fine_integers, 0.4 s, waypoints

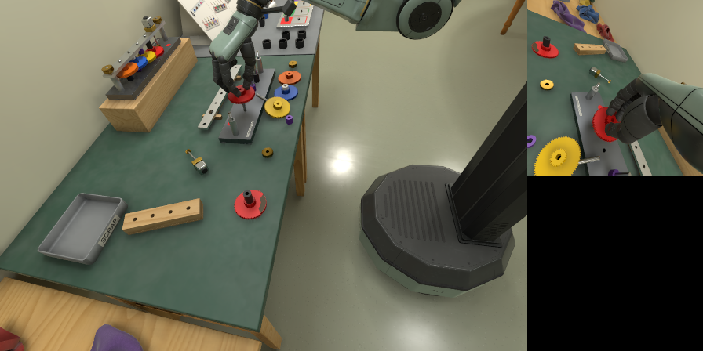R 692 89 919, 3 4 -100, 72 69 5, 13, tips 20 39 149, 31 71 151, 8 71 149, -14 52 67. Base. Camera 450 665 1310, 24 -58 -78, -97 -20 -15
69232,8927,91867,12289,28749,735,1348,1961,3877,14891,3149,7143,15053,788,7127,14949,-1363,5164,6698,0,0,0

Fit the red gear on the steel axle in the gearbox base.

69232,8927,91467,12416,28673,680,109,2201,5007,14582,3002,6442,14886,776,6821,14850,-1360,5120,6735,9,0,-11
